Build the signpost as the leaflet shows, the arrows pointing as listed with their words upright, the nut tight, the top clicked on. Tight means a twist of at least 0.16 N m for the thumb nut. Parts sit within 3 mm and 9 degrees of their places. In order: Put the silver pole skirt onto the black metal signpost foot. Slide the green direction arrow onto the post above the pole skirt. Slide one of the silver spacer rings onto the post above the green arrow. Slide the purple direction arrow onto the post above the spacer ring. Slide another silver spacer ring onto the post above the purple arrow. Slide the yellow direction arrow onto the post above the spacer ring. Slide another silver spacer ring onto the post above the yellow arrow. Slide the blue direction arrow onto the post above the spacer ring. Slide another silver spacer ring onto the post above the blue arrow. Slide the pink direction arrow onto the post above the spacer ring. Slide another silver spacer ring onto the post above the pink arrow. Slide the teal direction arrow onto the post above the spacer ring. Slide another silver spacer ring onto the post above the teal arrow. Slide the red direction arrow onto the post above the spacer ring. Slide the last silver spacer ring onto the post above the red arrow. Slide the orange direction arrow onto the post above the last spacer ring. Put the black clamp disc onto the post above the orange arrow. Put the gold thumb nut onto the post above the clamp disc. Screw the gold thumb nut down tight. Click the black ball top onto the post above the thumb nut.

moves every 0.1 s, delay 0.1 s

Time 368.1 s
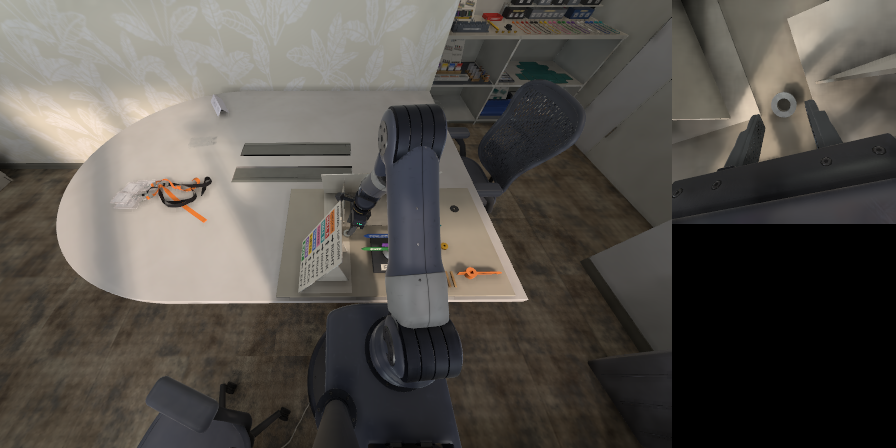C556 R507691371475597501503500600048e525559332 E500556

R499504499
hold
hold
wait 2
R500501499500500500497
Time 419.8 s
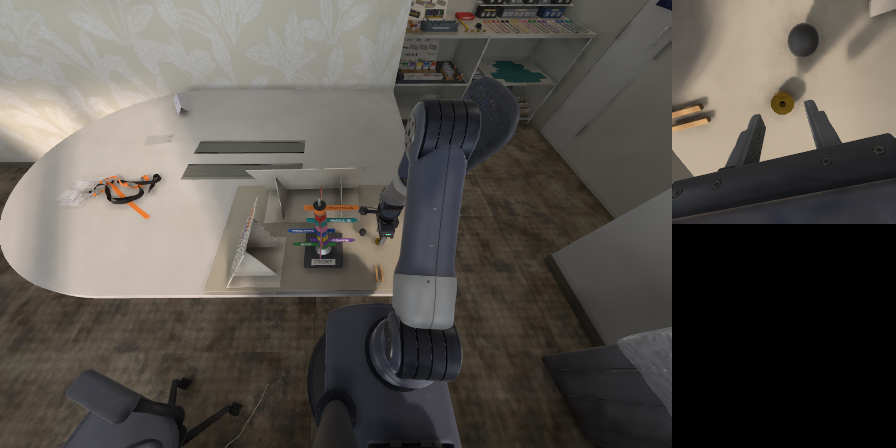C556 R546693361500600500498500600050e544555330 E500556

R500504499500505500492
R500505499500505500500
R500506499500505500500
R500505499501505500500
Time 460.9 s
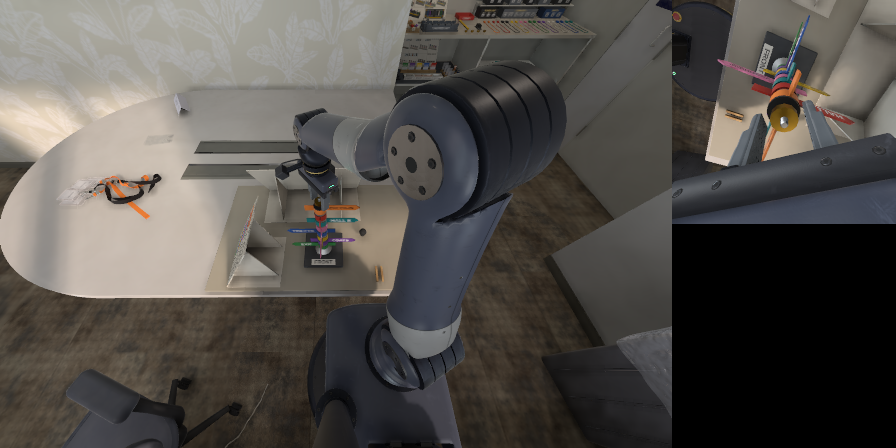C557 R488627352499600500429499571043e524529286 E500556

R501499500500469500500
R501499499500469500500
R501500499500469500500
R501500500500469500500
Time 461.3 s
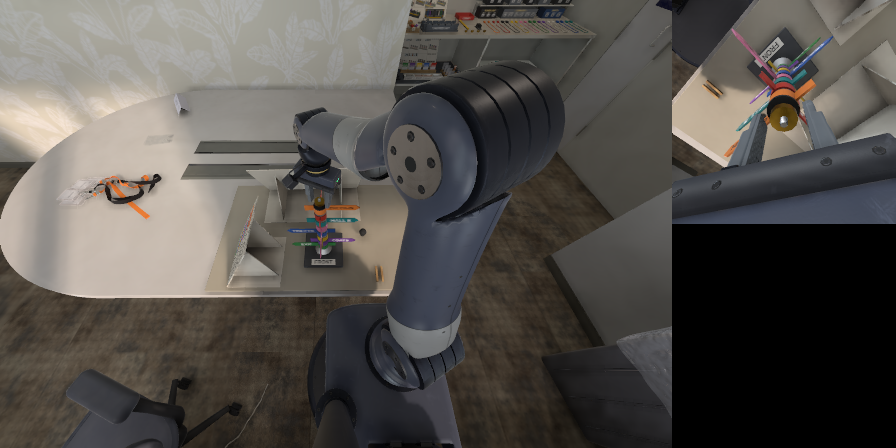C557 R488627352499600500405499531043e524529286 E500556

R501499500501469500500
R501499499501469500500
R501499499500470500500
R501500499500469500500
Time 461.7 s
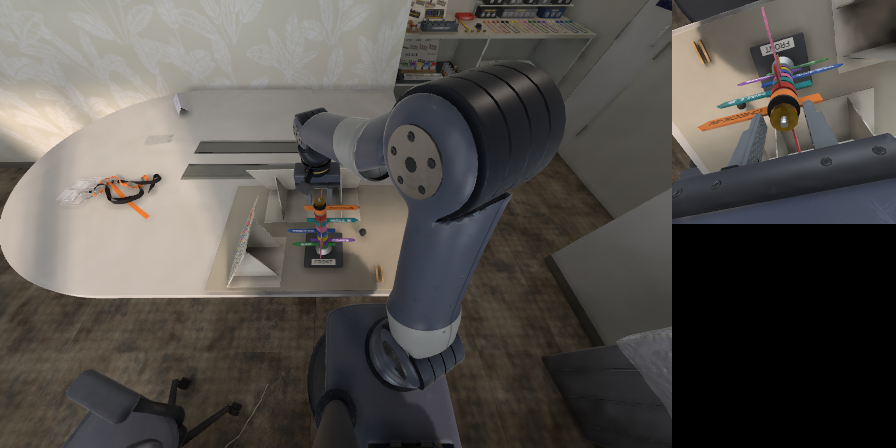C556 R490627352499600500401499485043e526528286 E500556

R501500500500470500500
R500499499500470500500
R501499499500470500500
R501499500501469500500
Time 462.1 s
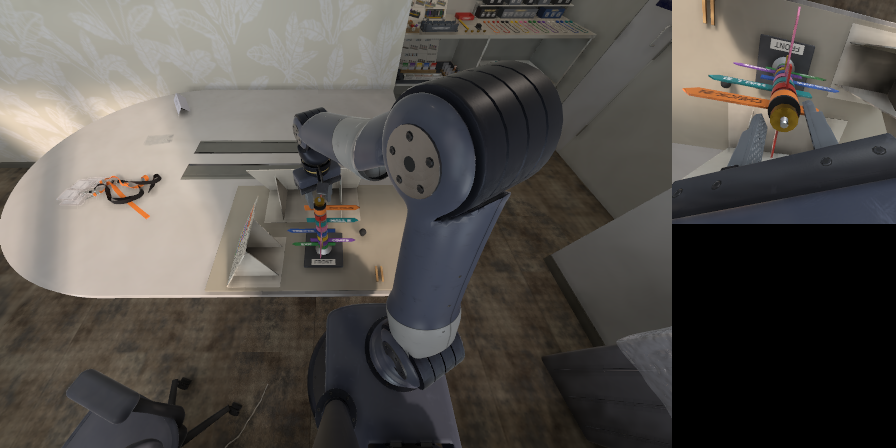C557 R488627352499600499418499443043e524529286 E500556

R501500500501469500500
R501500499500476500500
hold
R501499500500498500500
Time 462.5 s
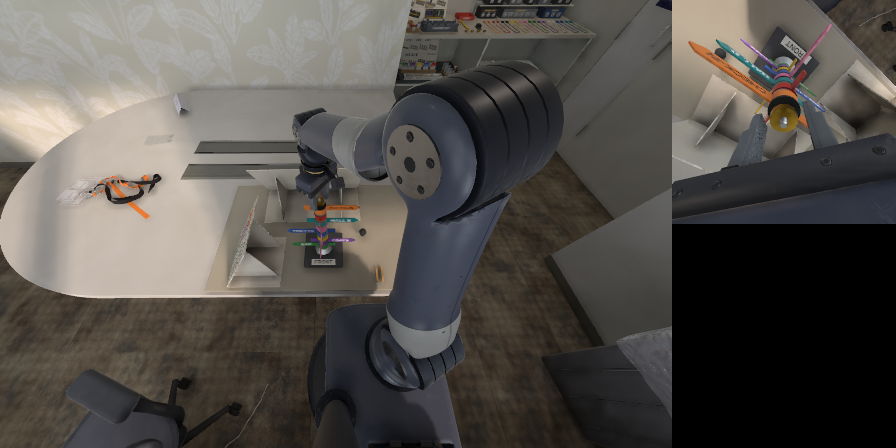C557 R488627352500600500446499416043e524529286 E500556

hold
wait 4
R501500500500500500497
hold
hold
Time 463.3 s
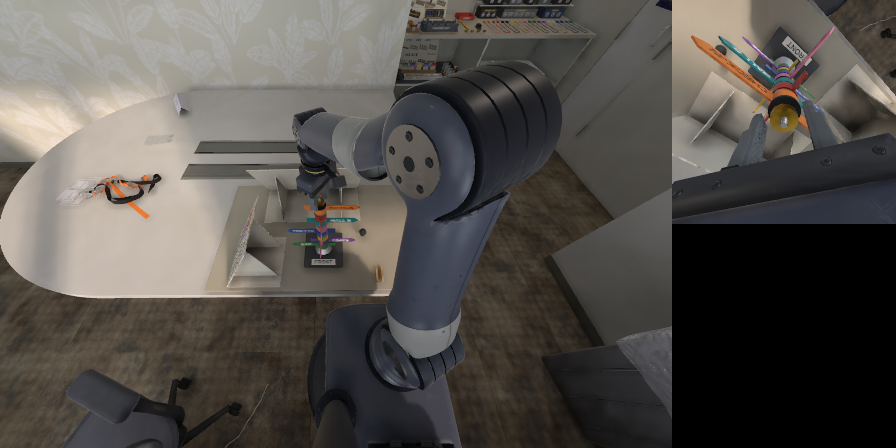C557 R488627352500600500446499416040e524529286 E500556

R501499499500500500497
hold
R501499499500500500497
hold
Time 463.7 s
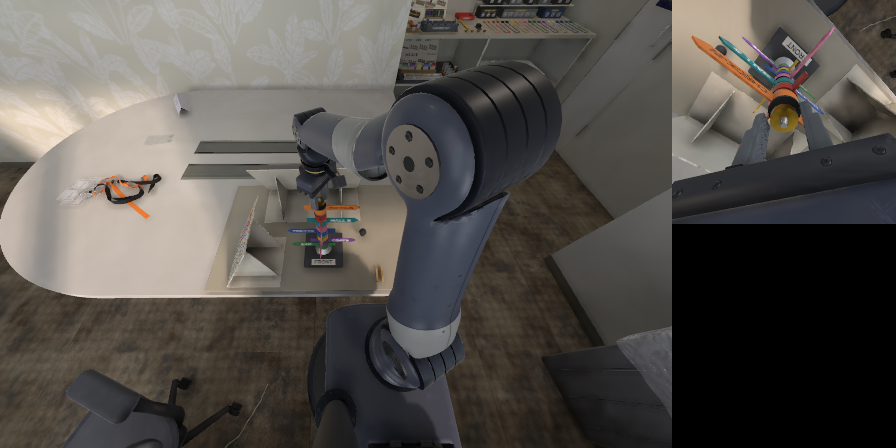C557 R488627352500600499446499416034e524529286 E500556

R500500500500500500497
hold
R501499500500500500497
hold
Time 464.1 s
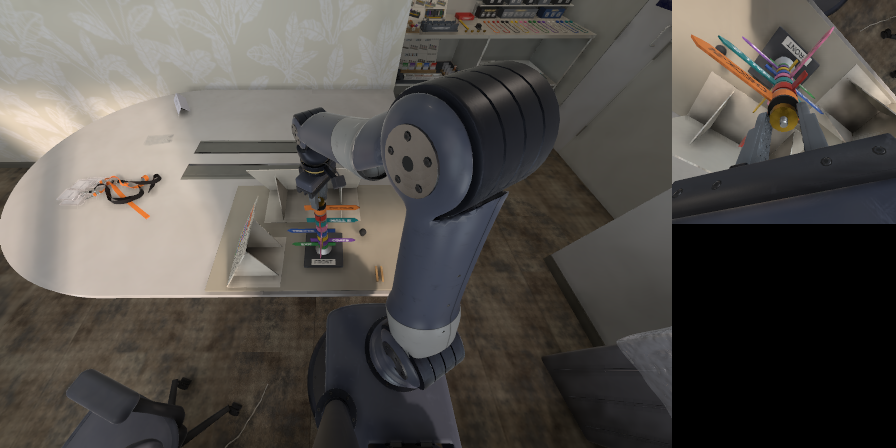C557 R488627352500600499446500416028e524529286 E500556

R501499499500500500497
R501500499
R501500499500500501497
R501500499500500500497
R501500499500500500497
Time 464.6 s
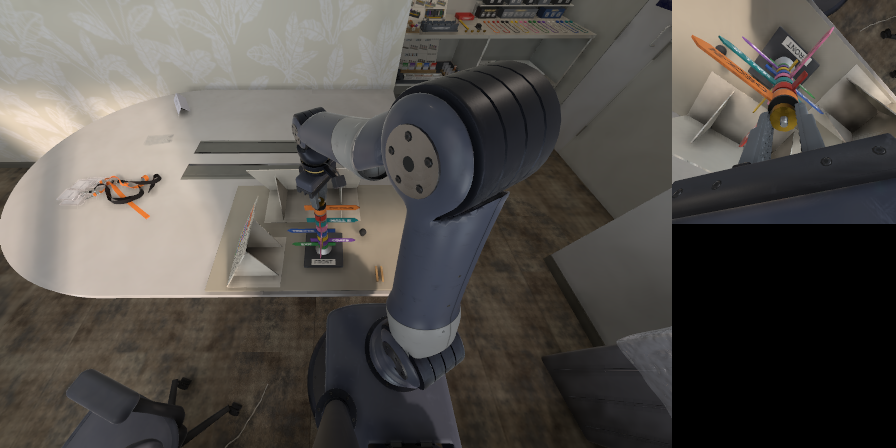C557 R488627352500600499446499416027e524529286 E500556

hold
R501500499500500500497
hold
R501500500
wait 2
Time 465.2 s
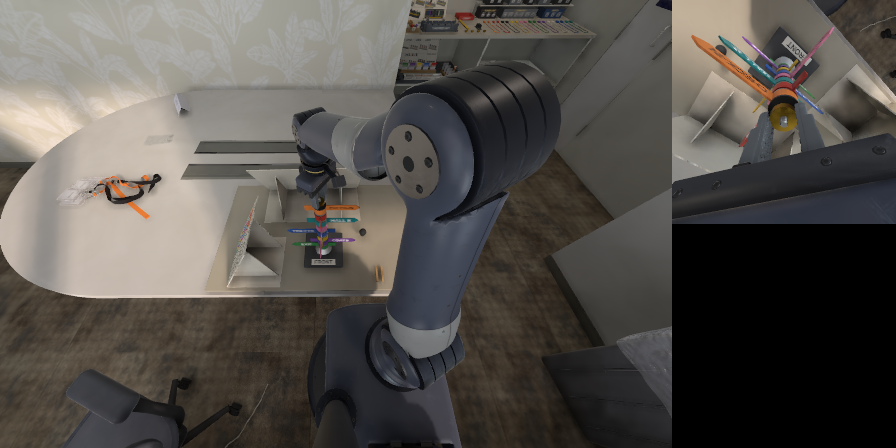C557 R488627352500600499446499416027e524529286 E500556

R501499500500500500497
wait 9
R501499500500509500500
R501499500500525500500
R501499499500536500500
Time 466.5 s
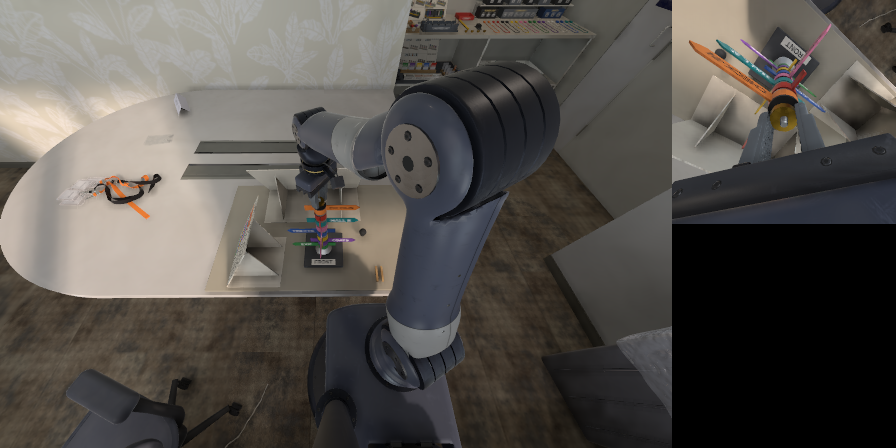C557 R488627352500600499432499426027e524529287 E500556

R501499499500539500500
R501499499500540500500
R501499499500540500500
R501499499500539500500
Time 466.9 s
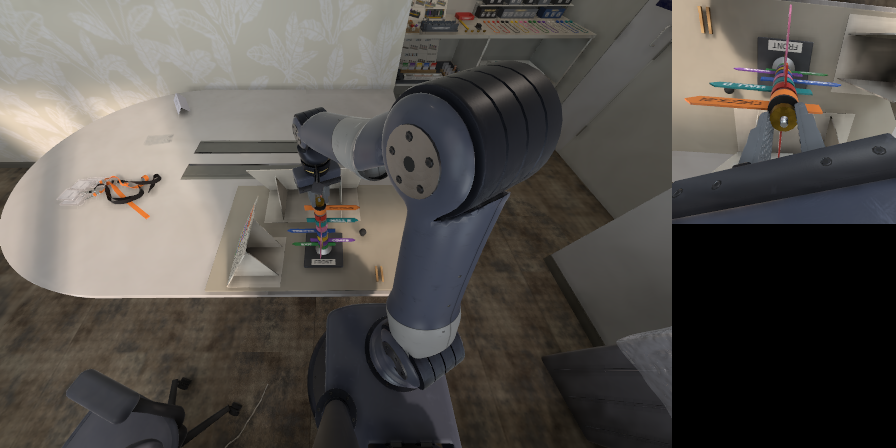C556 R490627352499600500403499477027e525528286 E500556

R501499499500540500500
R501499499500540500500
R501499499500540500500
R501499499500539500500
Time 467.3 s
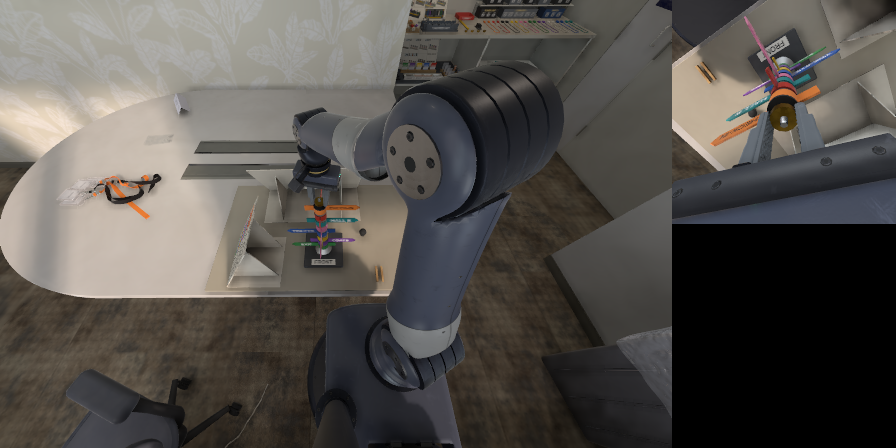C556 R490627352499600500407499536027e526528286 E500556

R501499499500540500500
R501499499500540501500
R501499499500540501500
R501499499500540500500
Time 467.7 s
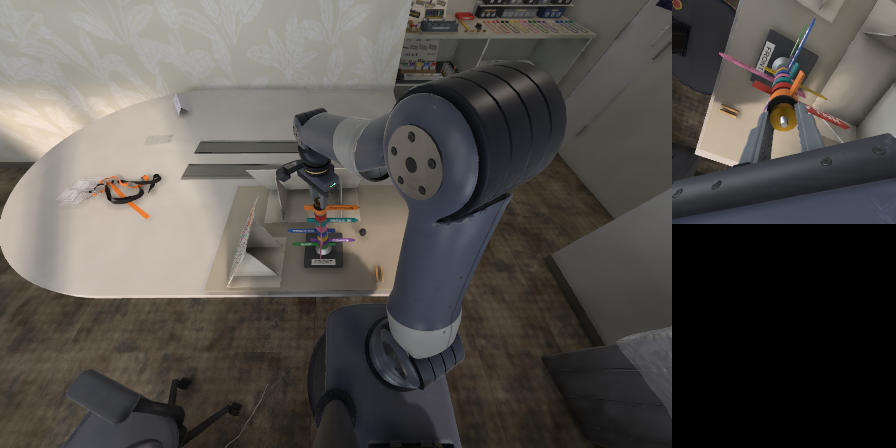C556 R490627352499600500443499582027e526528286 E500556

R501499499500539500500
R501499499500539500500
R501499499500540500500
R501499499500540500500
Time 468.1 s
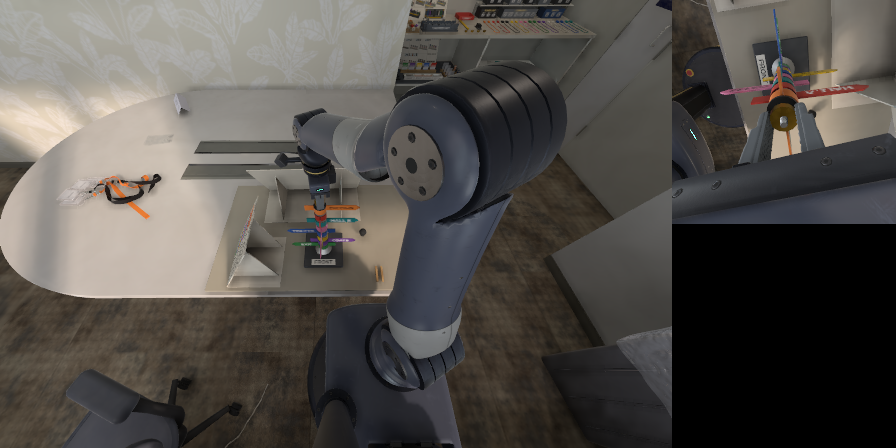C556 R490627352499600501499499600027e526528286 E500556

R501499499500540501500
R501499499500540501500
R501499499500531500500
R501499499499515500500
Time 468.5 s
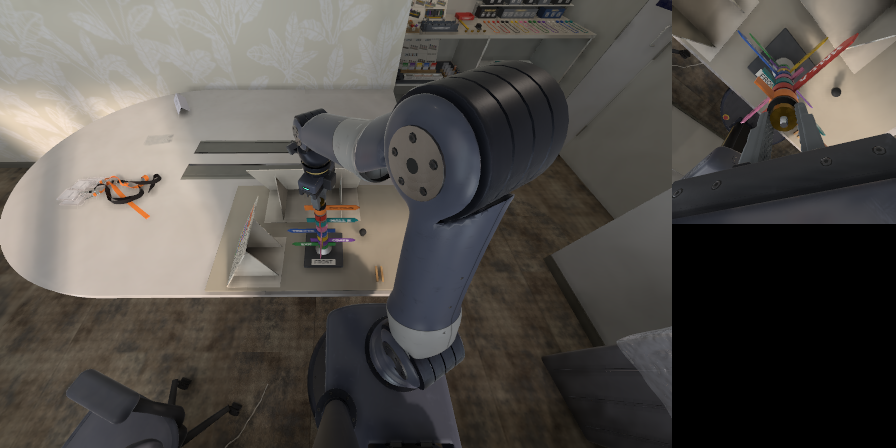C556 R490627352500600501551499586027e526528286 E500556

hold
R501499499500500500500
hold
hold
R501499499500500500516
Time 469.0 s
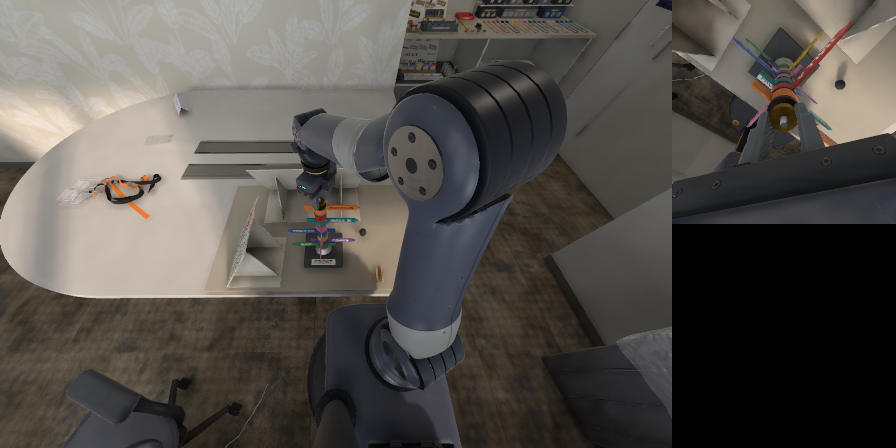C556 R490627352500600501554499584027e526528286 E500556

hold
hold
R501500500
hold
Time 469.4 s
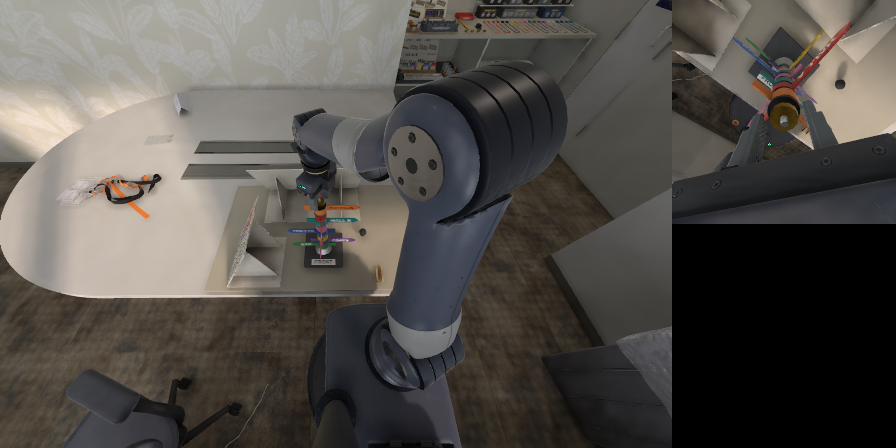C557 R488627352500600501554499584043e524529286 E500556

hold
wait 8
R501499499500493500500
R501499499500481500500
R500499500500472500500
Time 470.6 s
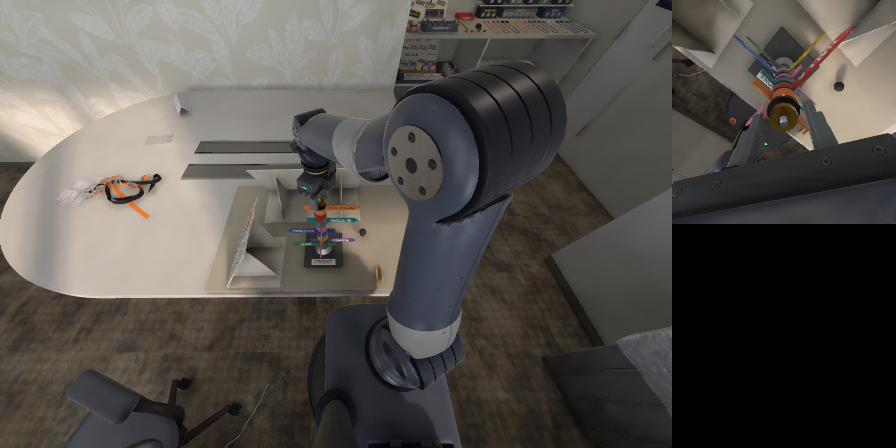C557 R488627352500600501542499591043e524528286 E500556

R500500500500470500500
R501500500500469500500
R501499499500469500500
R501499499500469500500
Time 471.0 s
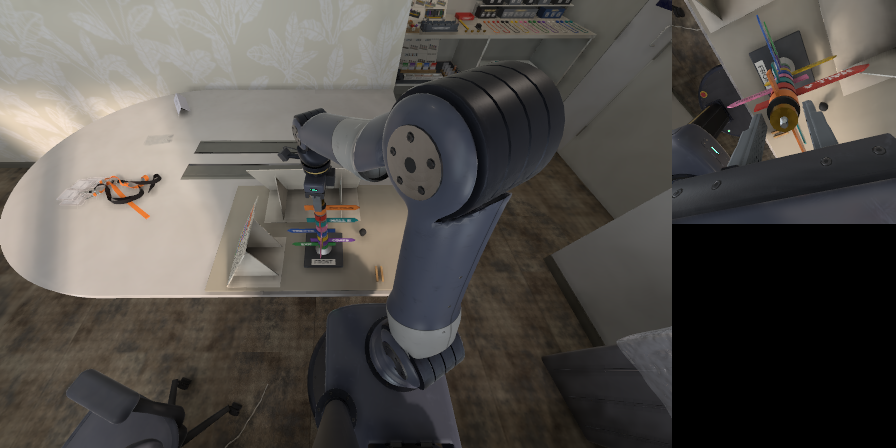C557 R488627352500600500497499600043e524529286 E500556

R501499500500469501500
R501500500500470501500
R501500500501470500500
R501500499501469500500
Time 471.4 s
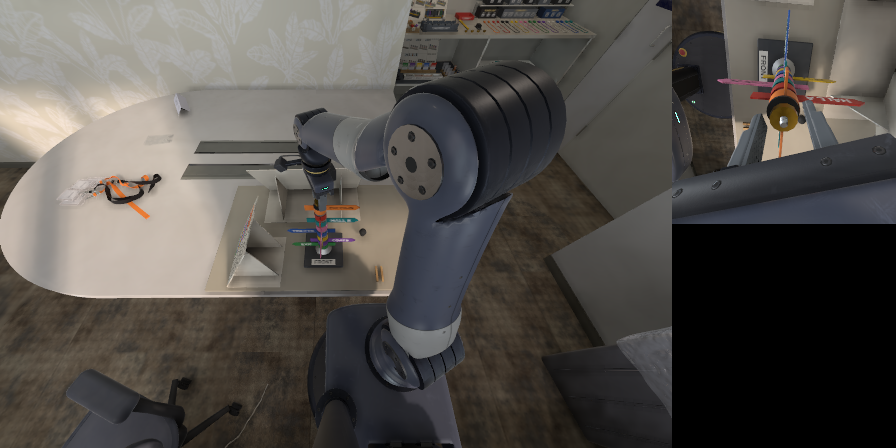C557 R488627352499600501453499588043e524529286 E500556

R501499499500470500500
R501499499500470500500
R501500500500469500500
R501500500500469500500
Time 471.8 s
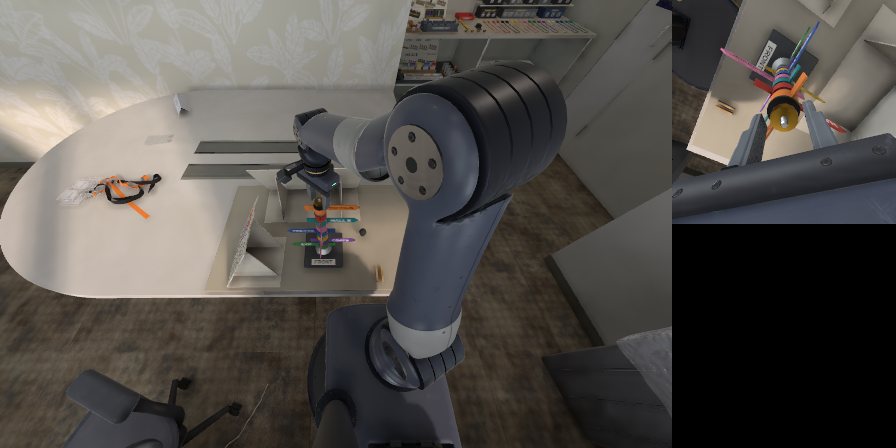C557 R488627352499600500418499558043e524529286 E500556

R501499500500469500500
R501499499500469500500
R501499499500469500500
R500500499500470500500
